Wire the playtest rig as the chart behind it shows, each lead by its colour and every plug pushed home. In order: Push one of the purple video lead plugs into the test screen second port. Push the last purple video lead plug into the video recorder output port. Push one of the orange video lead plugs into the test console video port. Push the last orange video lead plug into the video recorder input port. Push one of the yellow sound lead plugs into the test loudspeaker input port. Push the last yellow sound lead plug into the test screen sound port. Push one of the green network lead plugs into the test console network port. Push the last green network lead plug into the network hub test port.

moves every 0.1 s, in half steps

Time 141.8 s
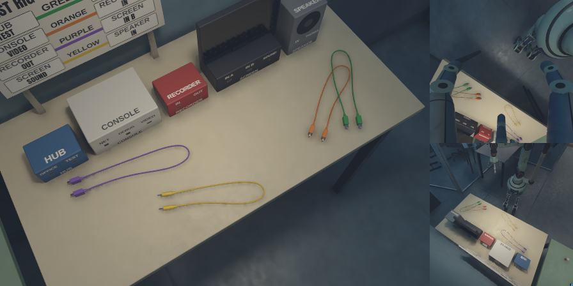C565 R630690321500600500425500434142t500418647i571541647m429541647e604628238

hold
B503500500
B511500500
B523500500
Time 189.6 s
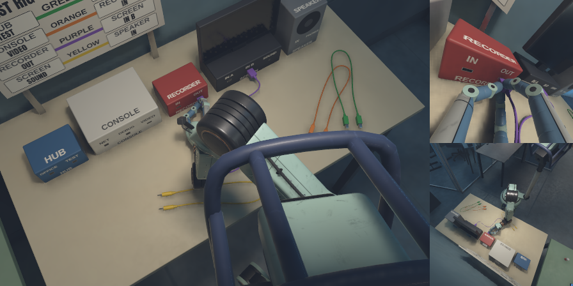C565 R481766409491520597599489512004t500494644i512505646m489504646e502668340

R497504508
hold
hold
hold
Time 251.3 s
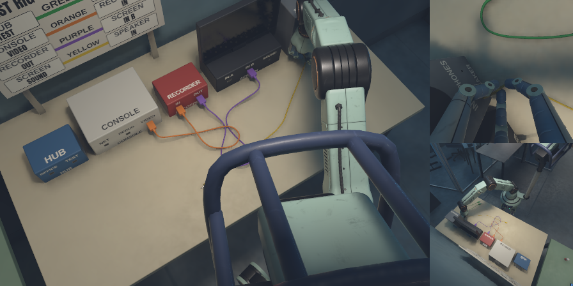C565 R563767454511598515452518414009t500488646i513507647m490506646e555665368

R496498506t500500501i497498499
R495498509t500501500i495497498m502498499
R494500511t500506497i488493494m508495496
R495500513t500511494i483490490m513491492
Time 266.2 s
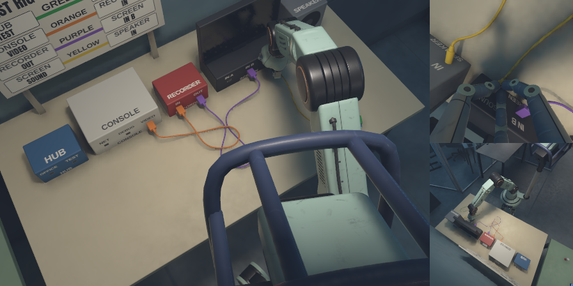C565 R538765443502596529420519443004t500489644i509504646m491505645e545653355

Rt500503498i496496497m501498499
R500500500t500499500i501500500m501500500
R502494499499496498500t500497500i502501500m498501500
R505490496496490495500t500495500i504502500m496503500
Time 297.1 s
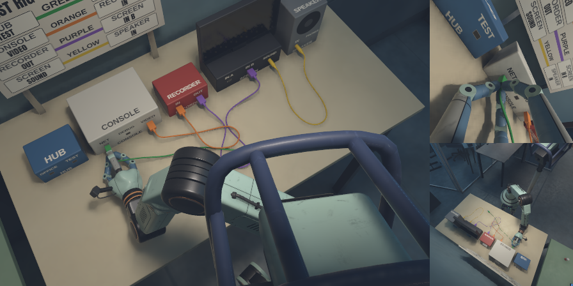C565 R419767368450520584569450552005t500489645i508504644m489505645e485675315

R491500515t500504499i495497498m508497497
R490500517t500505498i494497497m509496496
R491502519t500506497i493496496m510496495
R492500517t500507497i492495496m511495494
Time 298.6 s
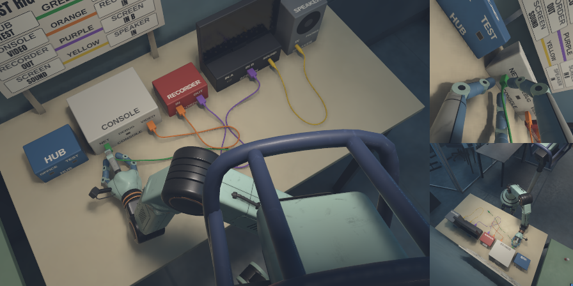C565 R418767367450522584569451554024t500479646i517510646m483510646e485674315

R493492475480500489500
R490488472479500487500
R492474471485500489500
R494462470491500493500m501500500
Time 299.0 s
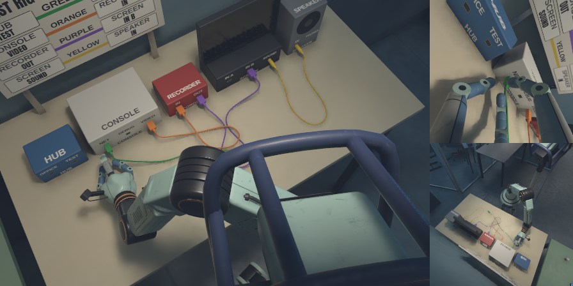C565 R417764361453537580565453560026t500479647i518511646m481510647e490666311

R497456473495500498500
R500460480
R500476489
hold
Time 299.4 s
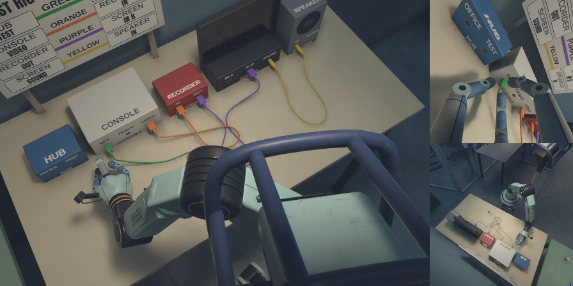C565 R417756356453539579564453561026t500479647i518511646m482510647e494659308

hold
hold
R507482497498506501500
R517464493498512501500
R535456496496526502500
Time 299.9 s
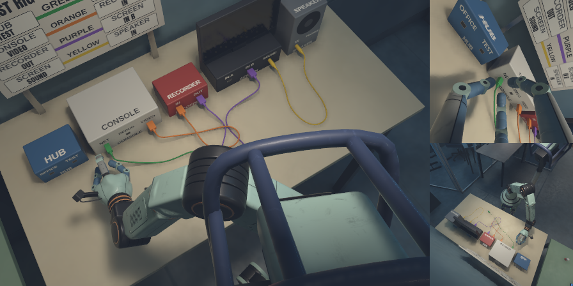C565 R417754356455539580566454559026t500479647i518511646m482510647e496657307

R552460499495538504500
R566466502494548502500
R576472509494554502500
R582480515493558503500
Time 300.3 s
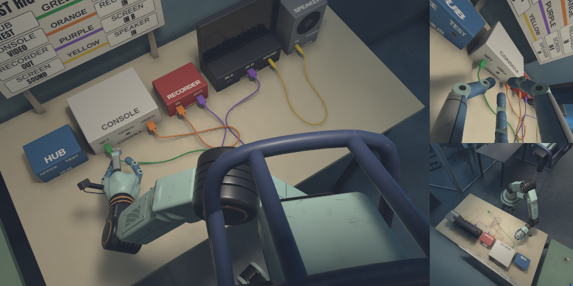C565 R433745357483542589584458536026t500479647i518511646m482510647e500653305

R589486520493560505500
R595492523493560505500
R595496523493560503500
R595498524493560503500
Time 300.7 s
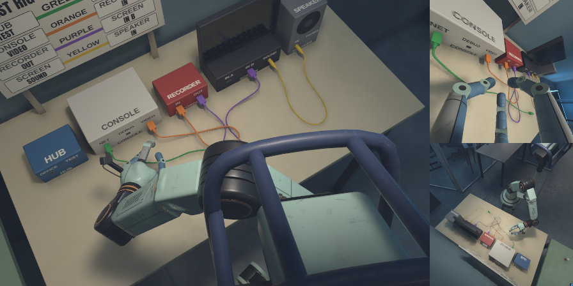C565 R453743361520547586593463500026t500479647i518511646m482510647e502651307

R596498526493560503500
R597500533493558503500
R599506538493558503500
R605510538493560503500
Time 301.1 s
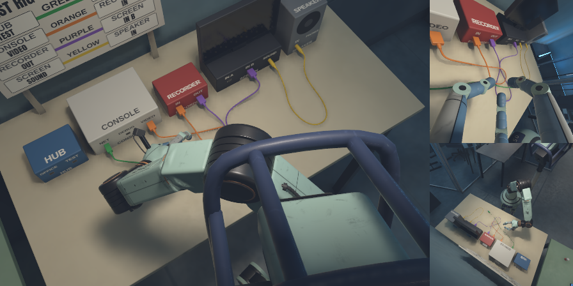C565 R475744367551553567586464463026t500479647i518511646m482510647e505650314

R609512536493560503500
R607516537493558503500
R605520538495558504500
R606524535495556504500
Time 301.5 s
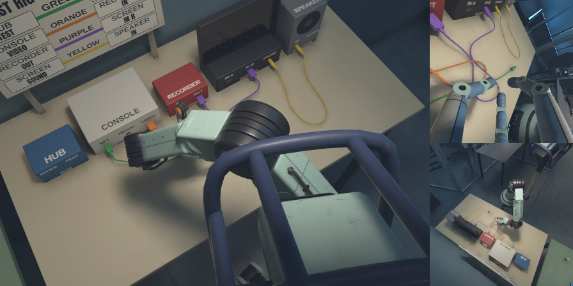C565 R499747374573558537563464431026t500479647i518511646m482510647e510650325

R610528533493556503500
R610532533493552503500
R606538533494546502500
R586538524496532502500
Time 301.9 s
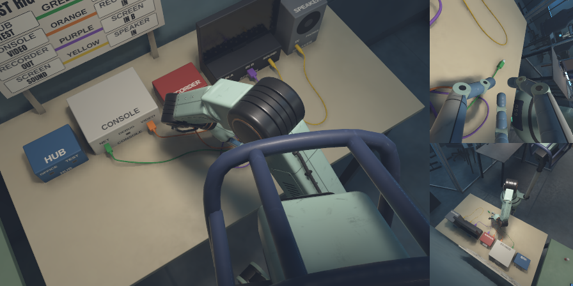C565 R523754381579561504534461414026t500479647i518511646m482510647e517653338

R567538519497520503500
R543530510499510503500
R523522503
R509512501
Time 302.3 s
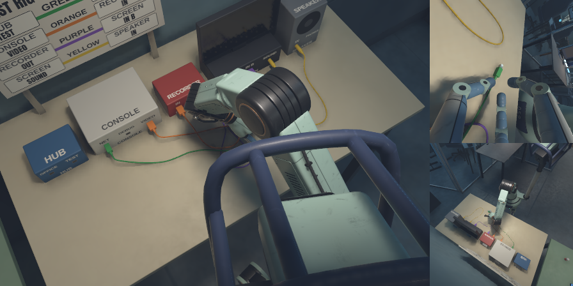C565 R533761383578562495525460412026t500479647i518511646m482510647e520655344

hold
hold
R511508500
R524520501
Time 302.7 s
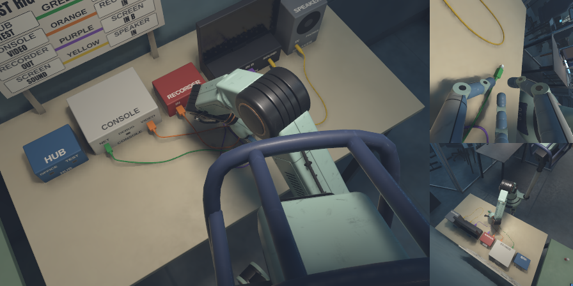C565 R534762383578562495526461412026t500479647i518511646m482510647e520655344

R535528500
R539528499501498497500
R534524498
R528522499500500500500
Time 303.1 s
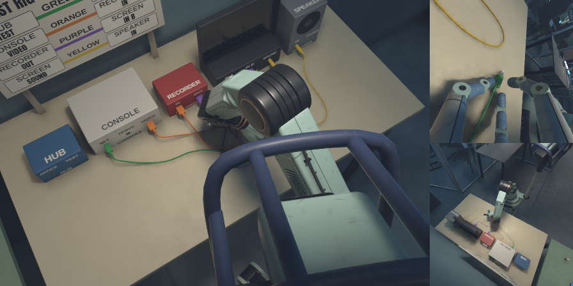C565 R543768383579561496526461412026t500479647i518511646m482510647e521657347

R522516499
R515512500
R509508501
hold
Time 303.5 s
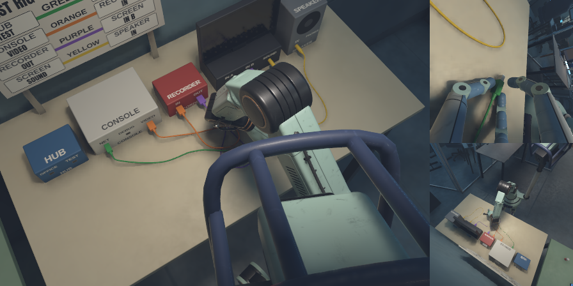C565 R546771383579561496526460412025t500479647i518511646m482510647e522658349

R498502501
Rt500505500i495497500m505497500
Rt500505500i491495500
Rt500505500m505497500
Ri495497500
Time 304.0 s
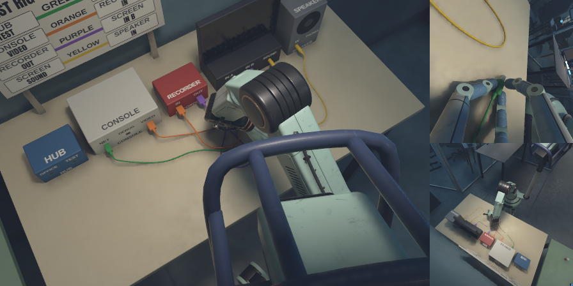C565 R546771383579561496526461412016t500483647i513508647m485508647e522658349

Rt500503499i498499499m504497498
Rt500507497i494497496m509494495
Rt500511495i490494493m514491492
Rt500511494i490494493m513491492
